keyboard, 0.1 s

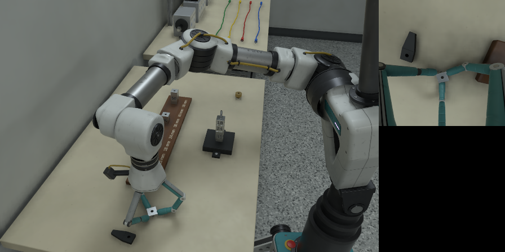R -93 689 499, 0 100 0, 48 0 88, 25, tips 0 -19 166, 15 9 167, -17 10 167. Base. Camera 667, 0 61 79, 100 0 0

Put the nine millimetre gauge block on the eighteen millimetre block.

> x15
